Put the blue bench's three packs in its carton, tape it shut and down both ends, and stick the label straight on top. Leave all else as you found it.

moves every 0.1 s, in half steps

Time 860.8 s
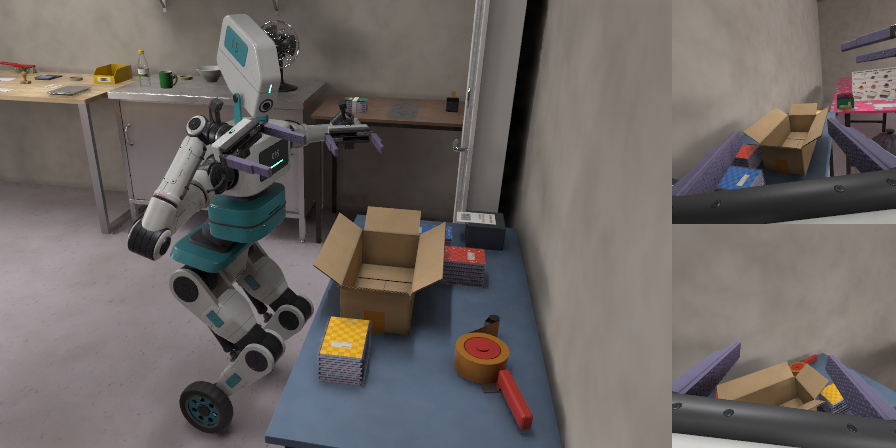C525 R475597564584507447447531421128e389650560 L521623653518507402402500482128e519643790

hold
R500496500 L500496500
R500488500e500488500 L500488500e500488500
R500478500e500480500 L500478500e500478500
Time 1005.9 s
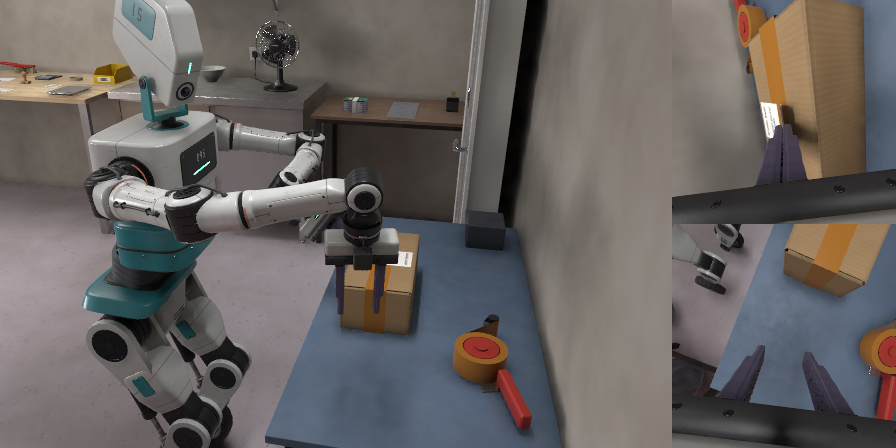C525 R513649482500599517600500504057e440597478 L525658562581556483445583511000e484618648

L500500500500500500510
hold
hold
L500500500
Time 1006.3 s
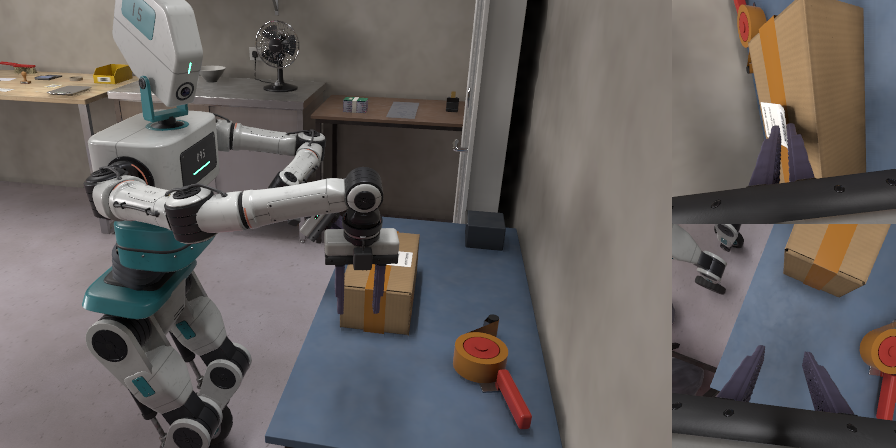C525 R513649482500599517600500504057e440597478 L525658562581556483445583511010e484618648

hold
hold
hold
hold
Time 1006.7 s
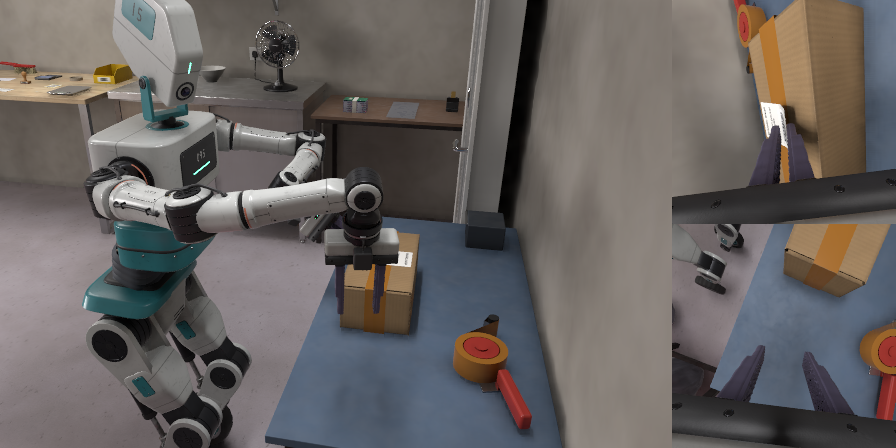C525 R513649482500599517600500504057e440597478 L525658562581556483445583511010e484618648

L492498502501500502500
L484498503502500504500e502484499
L476496505e503472496
L469492506e502476495
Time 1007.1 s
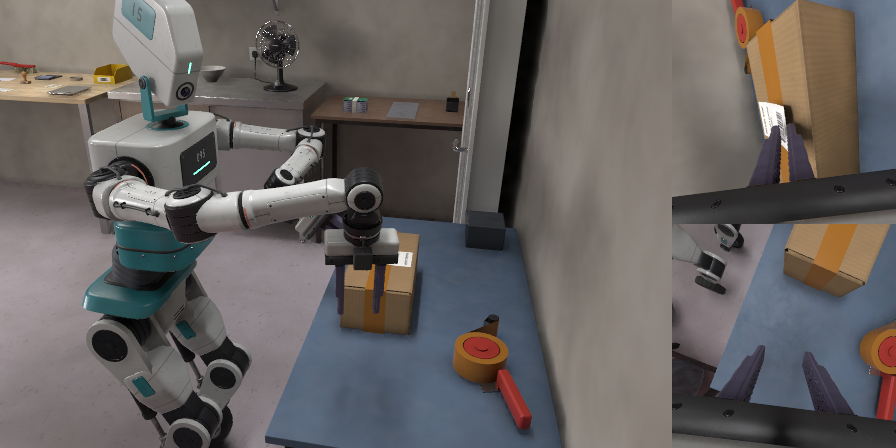C525 R513649482500599517600500504057e440597478 L521657563580557483444582512010e485615647

L467492505e501478493
L469490506e501468493
L480494505e501476497
L493498503e500490500
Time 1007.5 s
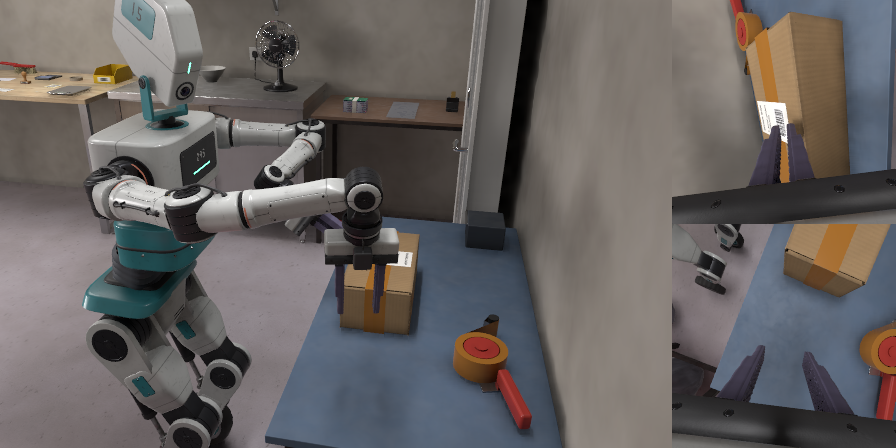C525 R513649482500599517600500504057e440597478 L516656564580557483444582512010e485609646

L498500501
hold
L502500499500500500490
L516494497502500508500
